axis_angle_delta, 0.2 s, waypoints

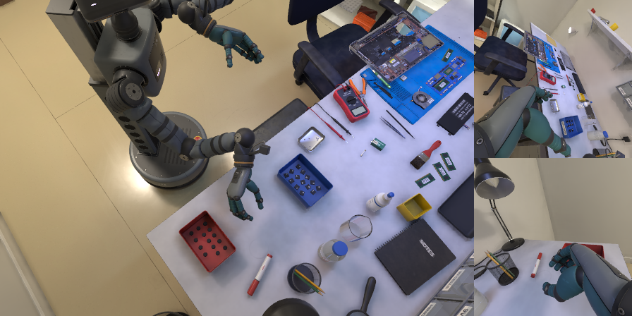R 488 -477 111, 54 -57 -62, -63 -76 14, 34, tips 15 23 125, 21 71 126, 4 71 125, -13 72 121, -27 74 109. L 420 -47 270, 51 -82 -27, -76 -57 31, 96, tips 15 12 123, 21 -106 124, 4 -106 125, -13 -107 122, -28 -104 102. Camera 454 -682 1016, -3 38 -92, 100 9 0

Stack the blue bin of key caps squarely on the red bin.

right position: 3.4 3.8 -0.3; rotation: 0.15 -0.99 0.00 0.9; gripper: 3.4; thumb: 0.0 0.0 0.0; index: 0.0 0.0 0.0; middle: 0.0 0.0 0.0; ring: 0.0 0.0 0.0; little: 0.0 0.0 0.0
left position: 0.0 0.0 0.0; rotation: -0.59 -0.67 -0.46 0.1
